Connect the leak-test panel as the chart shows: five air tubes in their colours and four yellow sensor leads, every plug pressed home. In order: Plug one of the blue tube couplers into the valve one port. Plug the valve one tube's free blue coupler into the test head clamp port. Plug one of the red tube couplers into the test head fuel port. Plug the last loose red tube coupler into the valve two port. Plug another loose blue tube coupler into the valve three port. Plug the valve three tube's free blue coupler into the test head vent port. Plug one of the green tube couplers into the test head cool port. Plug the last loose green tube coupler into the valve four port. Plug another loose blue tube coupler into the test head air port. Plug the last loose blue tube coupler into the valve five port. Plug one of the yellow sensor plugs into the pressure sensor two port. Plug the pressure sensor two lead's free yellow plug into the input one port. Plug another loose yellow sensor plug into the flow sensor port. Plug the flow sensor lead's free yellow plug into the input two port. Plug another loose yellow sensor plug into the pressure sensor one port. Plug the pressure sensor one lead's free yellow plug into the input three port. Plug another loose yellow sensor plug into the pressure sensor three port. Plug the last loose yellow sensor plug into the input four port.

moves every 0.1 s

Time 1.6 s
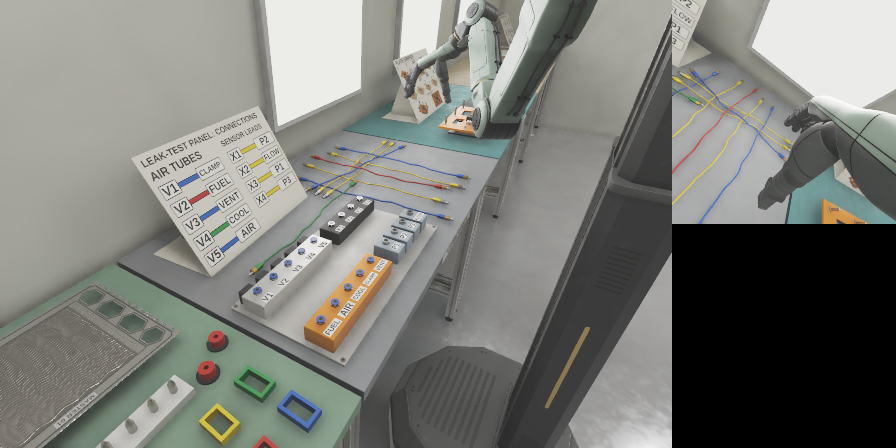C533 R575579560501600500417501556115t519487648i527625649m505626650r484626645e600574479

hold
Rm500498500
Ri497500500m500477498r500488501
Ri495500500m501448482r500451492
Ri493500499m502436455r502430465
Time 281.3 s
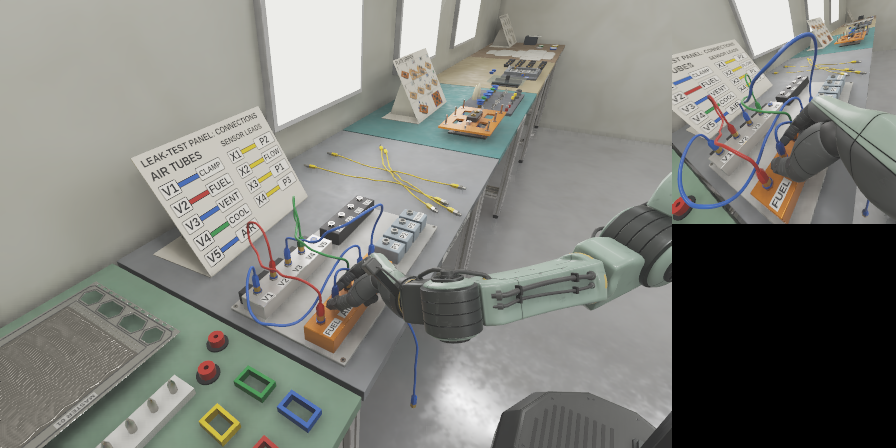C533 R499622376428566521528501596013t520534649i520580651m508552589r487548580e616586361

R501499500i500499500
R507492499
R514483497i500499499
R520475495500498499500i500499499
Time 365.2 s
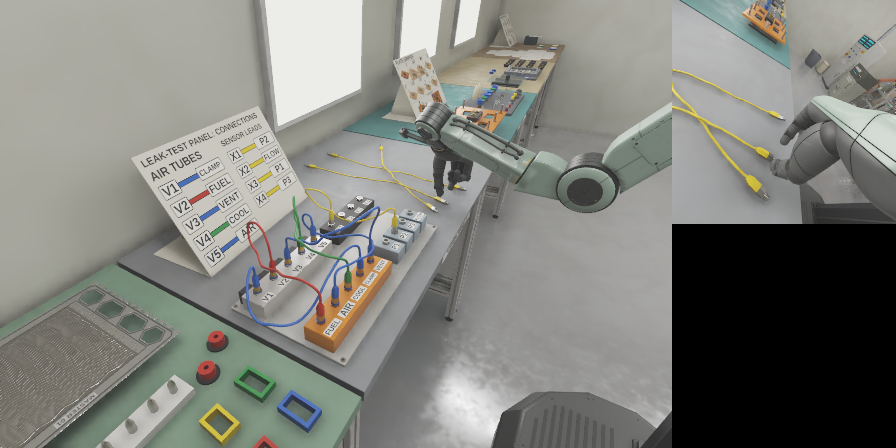C533 R578626489501600501578499563017t520531649i520581650m508553590r487548579e624586414

R499502501
R496510504500499500500
R493518508500498500500
R494520507
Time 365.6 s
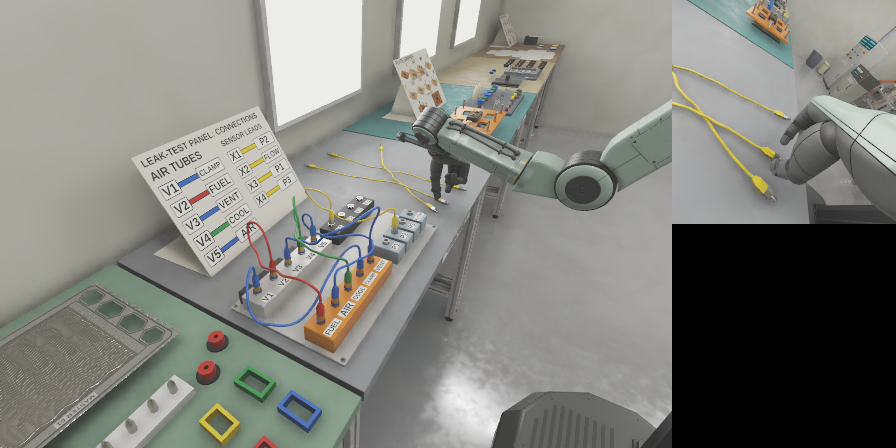C533 R577631491501600501577498564017t520531649i520581650m508553590r487548579e623585415

R497517504
R499509501
R500502500
hold
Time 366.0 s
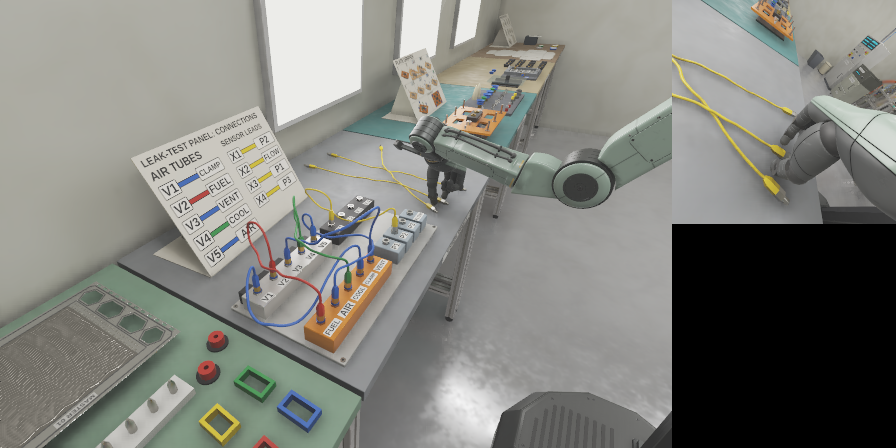C533 R576635492501600501577499564017t519531648i520581650m508553590r487548579e623584416

Rt500501500i500499500
Rt500505500i500495500
hold
Rt500504500i500495500
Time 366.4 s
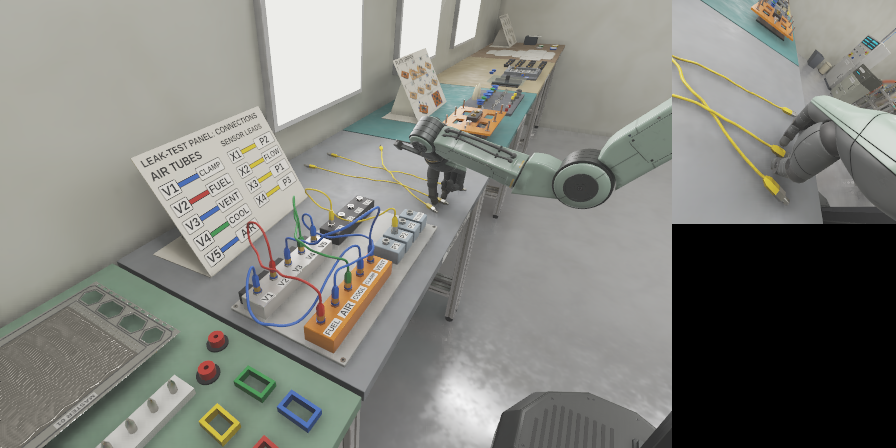C533 R576635492501600501577499564011t520535649i521577650m508553590r487548579e623585416

Rt500504500i501495500
Ri501495500
Rt500504500i501495500
Rt500504500i500495500
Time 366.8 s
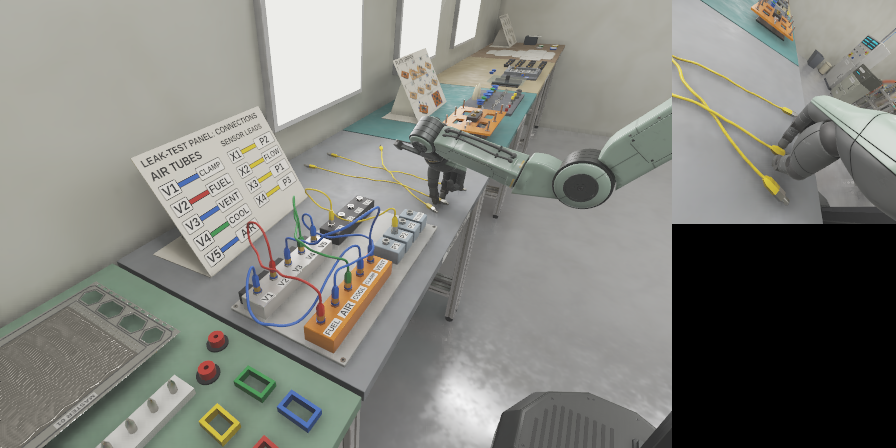C533 R576635492501600501577499564004t520539649i522572650m508553590r487548579e623585416

Rt500504500i500495500
Rt500504500i501495500
Rt500501499i501498499
Rt500505498i501494498m500500497r500500498
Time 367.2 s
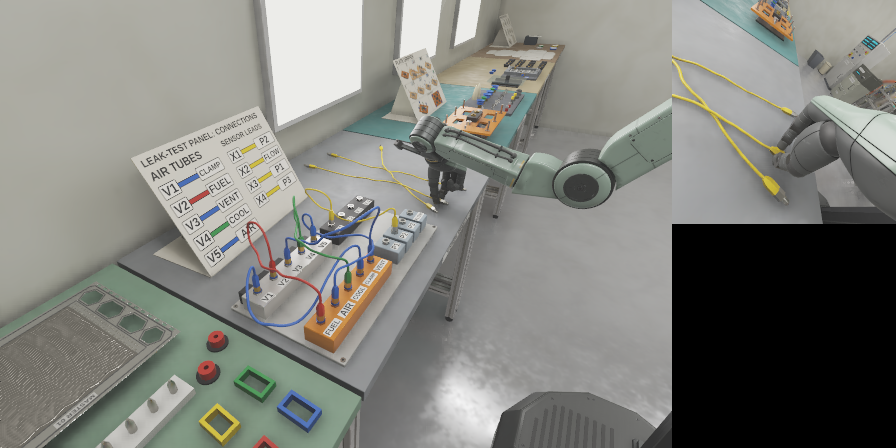C533 R576635492501600501577499564000t520541649i522569651m508553590r487548579e623585416

Rm500499496r500500496
Rt500506499
Rm500500496r500500496
Rm500500496r500500497
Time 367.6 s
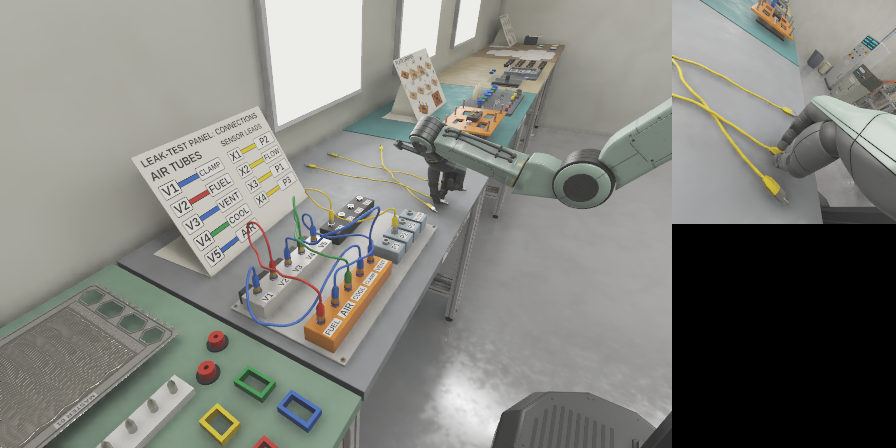C533 R576635492501600501577499564000t519542649i522568650m508552585r487548575e623585416

Rm500500496r500500497
Rt501505498m500500496r500501497
hold
hold
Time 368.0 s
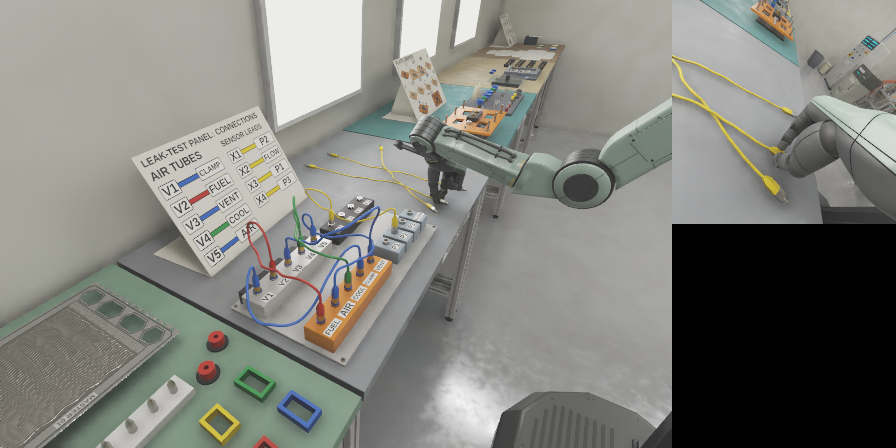C533 R576635492501600501577499564000t520542648i522568650m508552580r487549571e623585416

R505500496500494500500t501505499m500501499r500501499
R509500492500488500500
R511500490500486500500
R512500491500486500500
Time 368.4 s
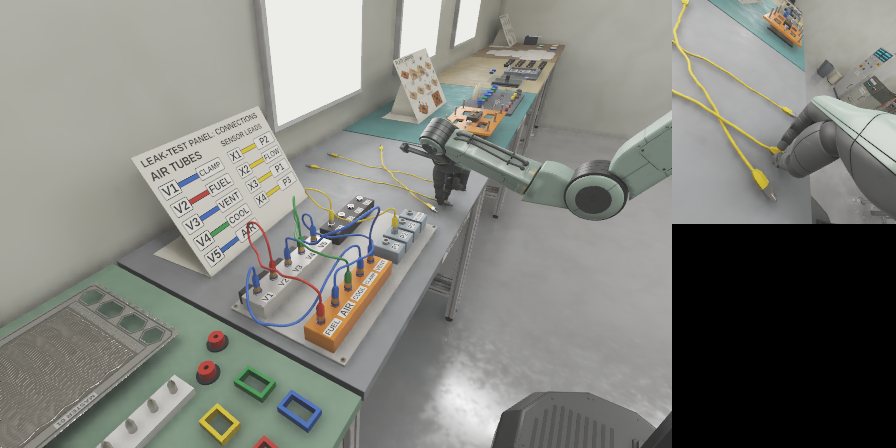C533 R578635490501600501569499573000t520542648i522567650m508553579r487550570e629590411

R512500491500486500500
R513501491500487500500
R524501485500492500500
R537501478
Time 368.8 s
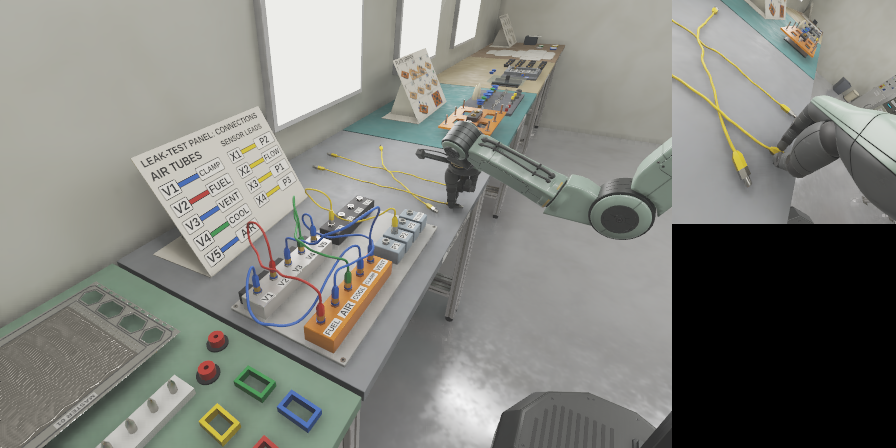C533 R586635484501600501552499585000t520542648i522567650m508553579r487550570e640596403

R543506475
R541511476
R529517483
R513516493
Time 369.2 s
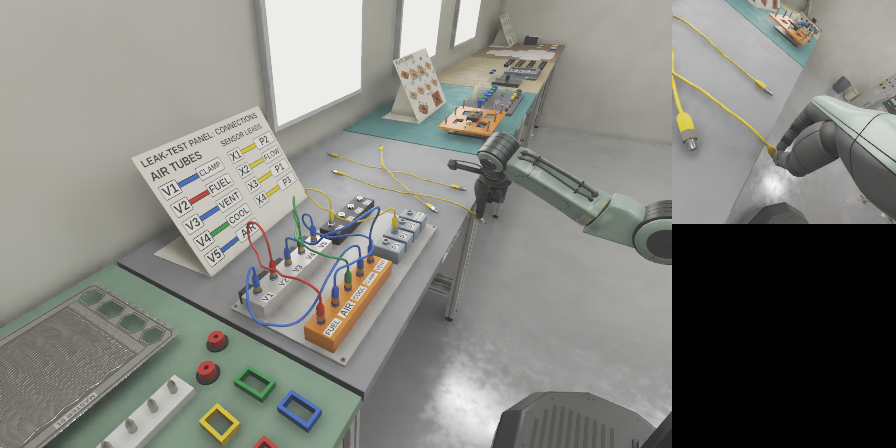C533 R602638474500600501552499585000t520545648i522564649m508553579r487550570e655602392

R504510498t499498501i499504501m500499504r500499504
Rt499494501i499507501m500499506r500499506
R500497500t499491501i499510501m500501505r500499507
R500491500499500499500t500489500i499511500m500501504r500499505
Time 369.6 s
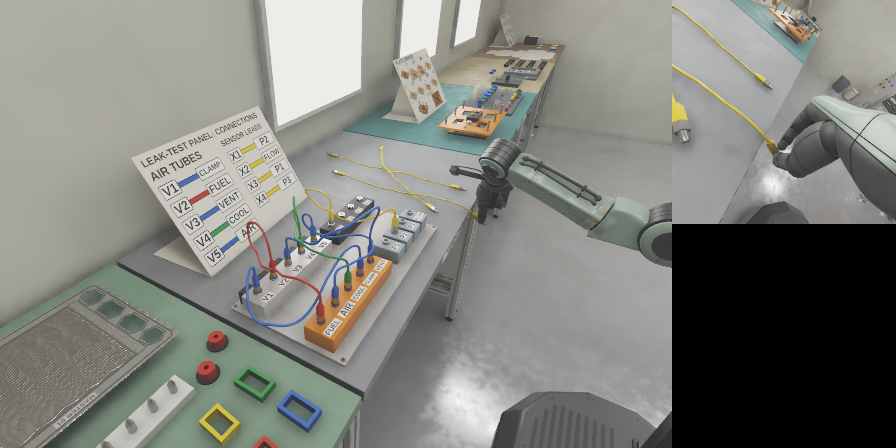C533 R603641473501600501552499585000t520542648i522568650m508552584r487549575e656602391

R501486499497501496500t500489500i499511500
R502483499495501494500t500493500i499508500m500500502r500500502
R502489499496500496500t500497500m500500502
R501496500
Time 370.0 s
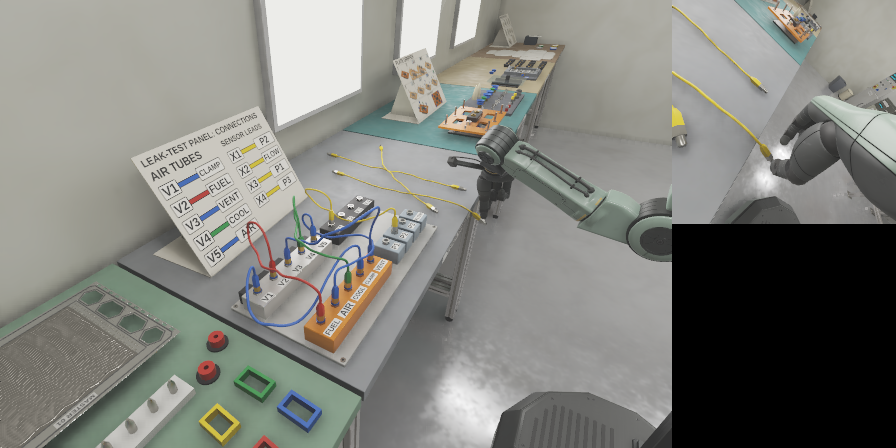C533 R604635473506600496553500585017t520531648i521581650m508553587r487548579e653601394

Rm500499502
hold
hold
hold
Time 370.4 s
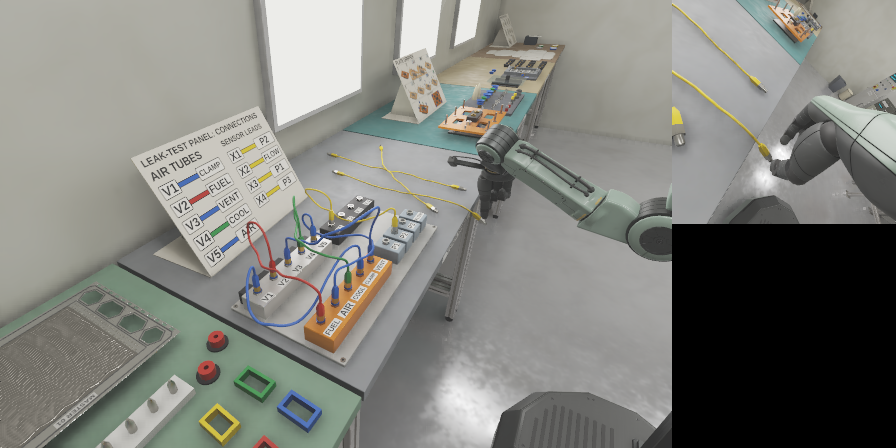C533 R604635473506600495553500585017t520531648i520581650m508553589r487549580e653601394

hold
hold
R495497498504504494500
R489496496508508490500
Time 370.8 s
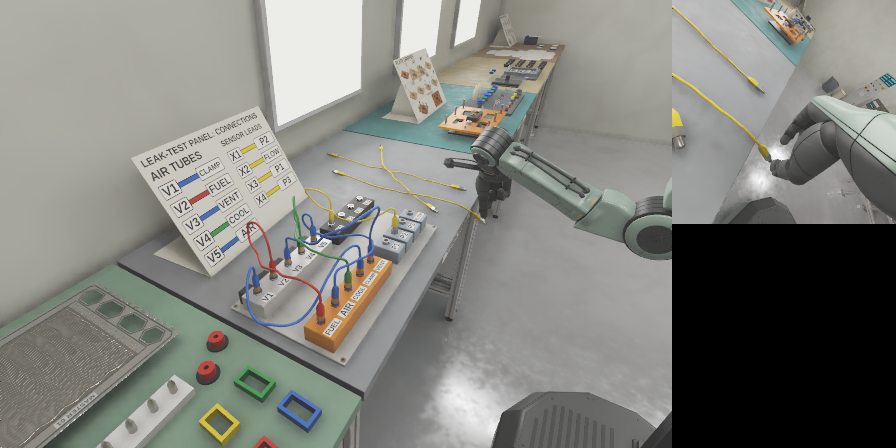C533 R603634472512599499556494583017t520531648i520581650m508552589r487549580e651600395

R487503498507507491500
R490513502505505493500
R494518505
R498519505
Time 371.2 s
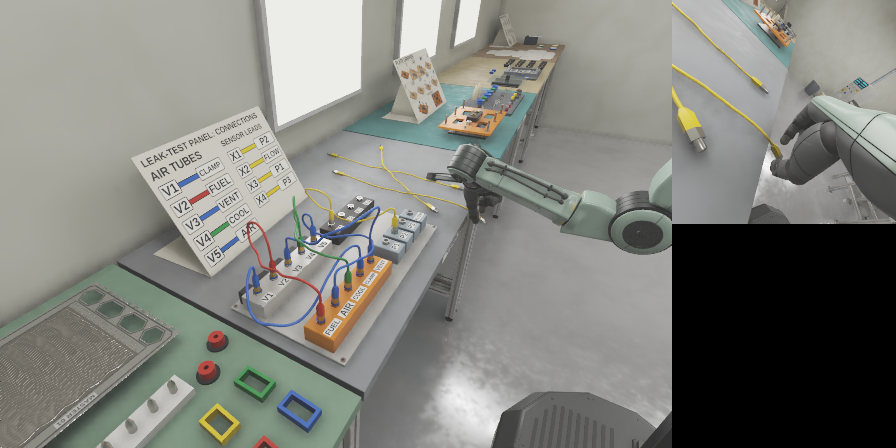C533 R600640474521598504560484578017t520531648i520581650m508552589r487549580e644599397

R500512503500500500500
hold
hold
Rt500501500i500499500
Rt500504500i500495500
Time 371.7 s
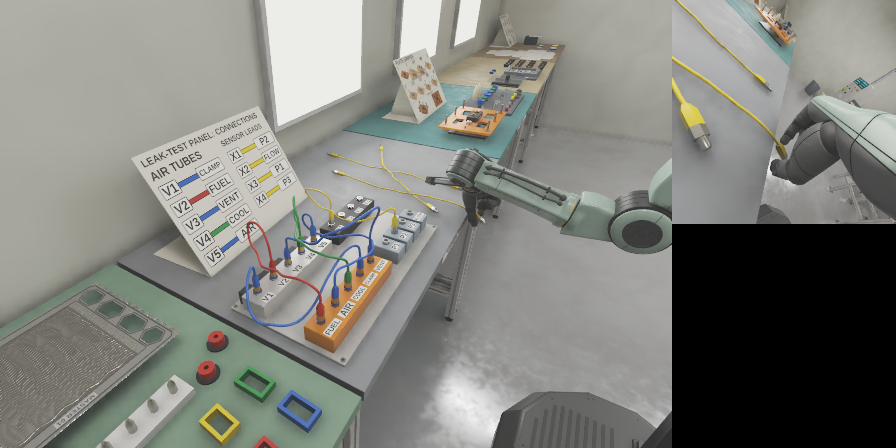C533 R600642474521598504560484578017t520531648i521581650m508552589r487549580e644599397

hold
Rt500504500i500495500
Rt500503500i501495500
Rt500503500i501495500
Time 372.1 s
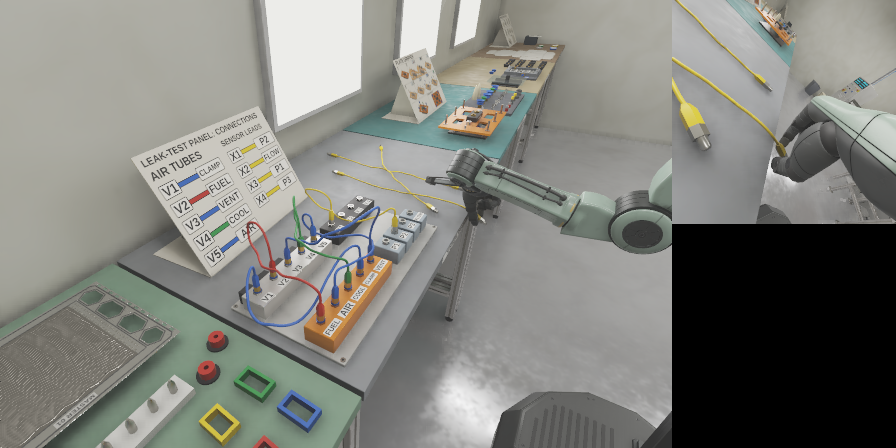C533 R600642474521598504560484578009t520536648i521575650m508552589r487549580e644599397

Rt500503500i501495500
Rt499504500i500495500
Ri500495500
Rt499504500i500495500
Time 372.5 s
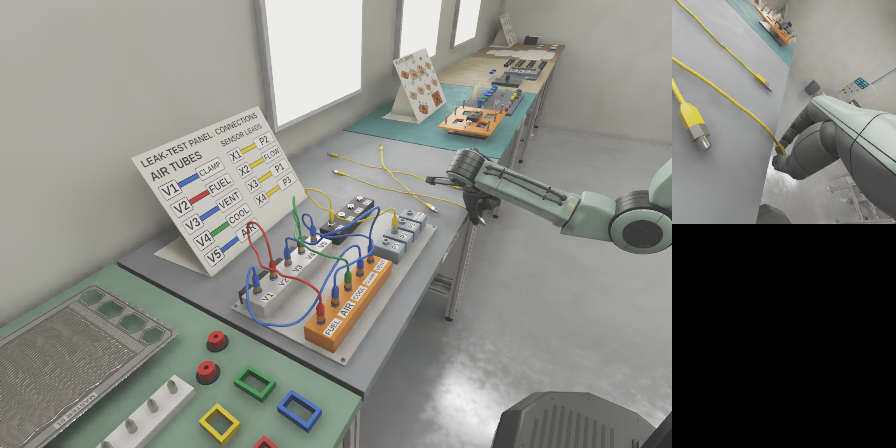C533 R600642474521598504560484578003t519539649i521570651m508552589r487549580e644599397

Rt501504499i501495498
Rt502514495i502486494m500500497r500500497
Rt503524491i504477490m500499496r500500496
Rt504527490i505475489
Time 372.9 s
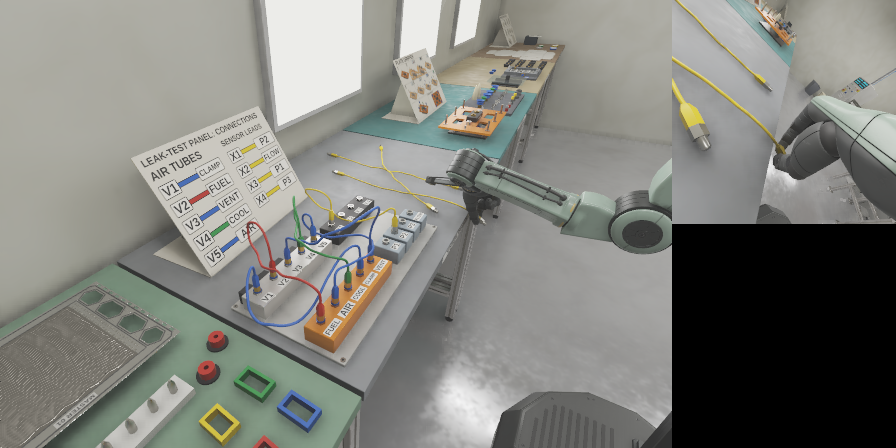C533 R600642474521598504560484578000t519541648i522567650m508552587r487549577e644599397

Rm500500496r500500497
Rm500500496r500500497
Rm500500496r500500497
Rm500500496r500500497
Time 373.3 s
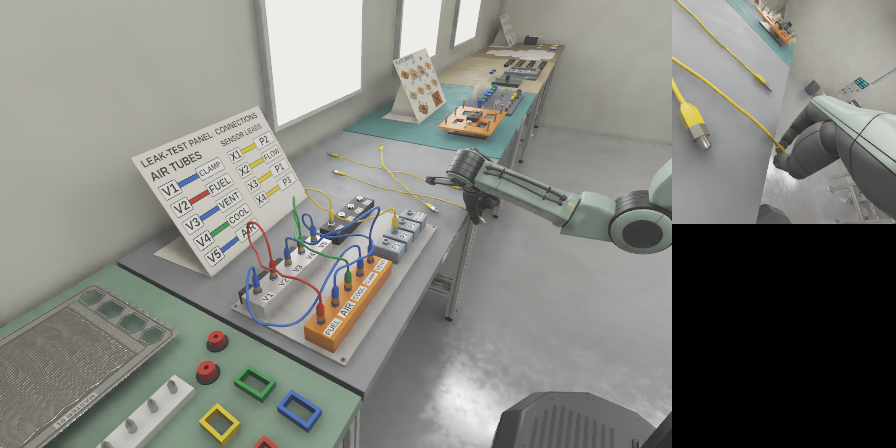C533 R600642474521598504560484578000t518541648i522567650m508552582r487549573e644599397

Rm500500496r500501497
hold
Rm500501497r500501497
R501499500500499500500
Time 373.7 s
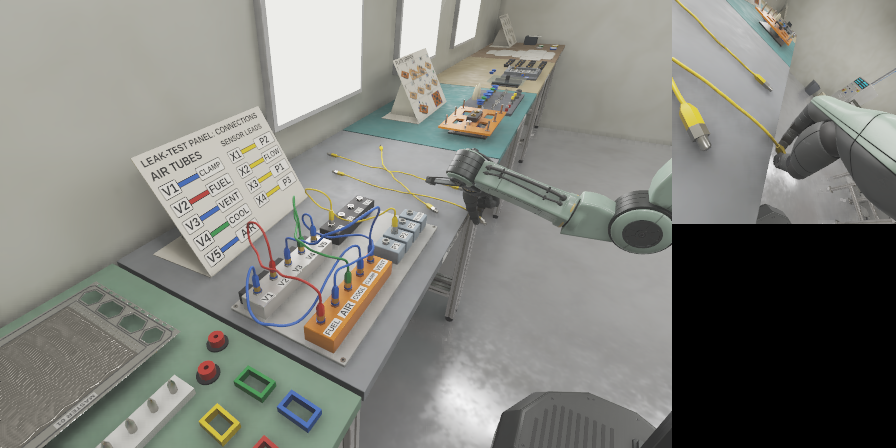C533 R600642474521598504560484578000t518541648i522567650m508552578r487550570e644599397

R503493500501495503500
R505487500502491506500m500501498r499502499
R508483499502487507500
R510480500503485508500
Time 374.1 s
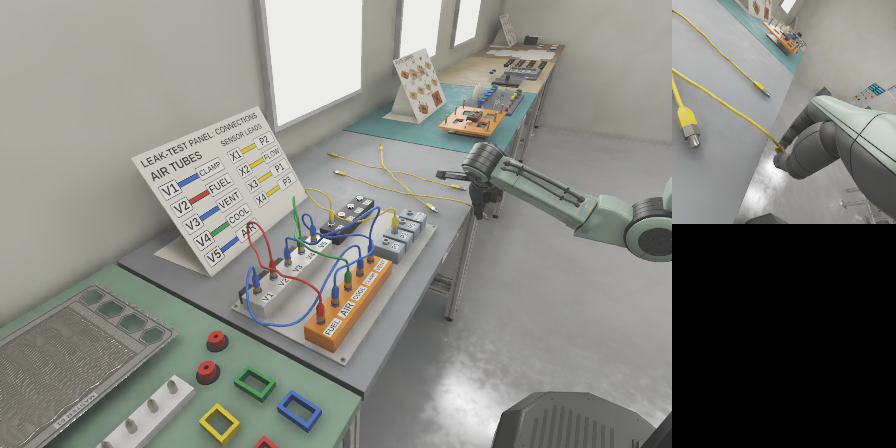C533 R602637474513599509551486585000t518541648i522567650m508554576r486551568e652601392

R509479500502485509500
R509479501501485509500
R509480501501484509500
R509480501501484509500
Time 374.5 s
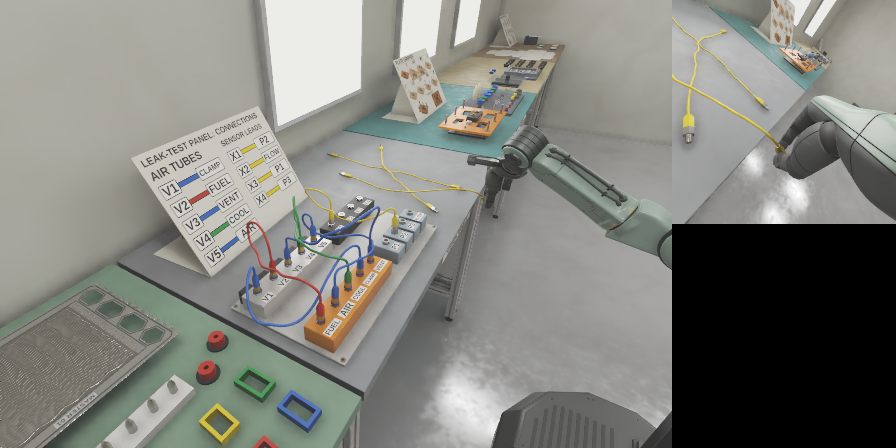C533 R605628475497599512530490595000t518542648i522567650m509554575r486552568e664603385

R509480501500485509500
R510480500499485509500
R510480500499484509500t506526490r500500499
R509480501499484509500
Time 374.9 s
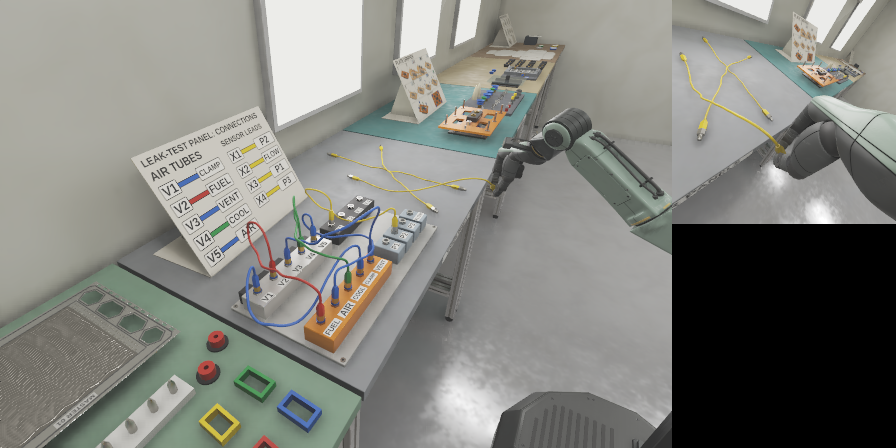C533 R609618474480598508507493599000t519542648i522567650m509554575r486552568e671603379

R509480502498485509500
R509480502497485509500
R508480502496485508500
R508480503496484508500
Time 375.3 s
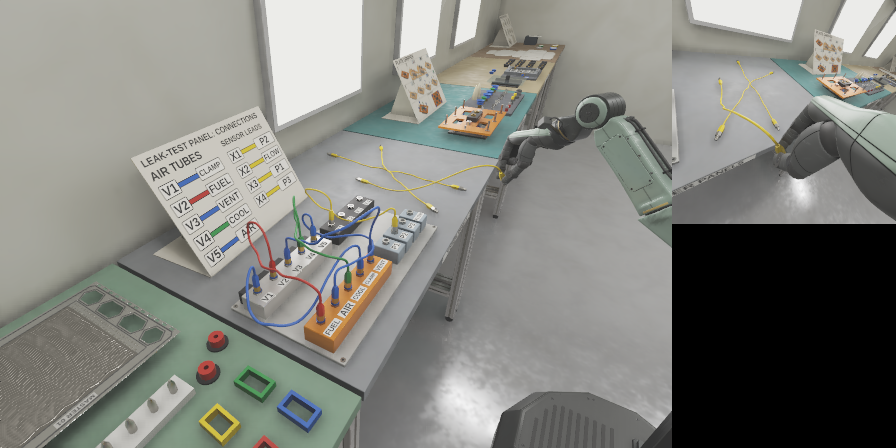C533 R612609475467594498484497599000t519542648i522567650m509554575r486552567e670603379

R508481503496484508500
R507481502495484508500
R507478500496484508500
R508474499497484508500
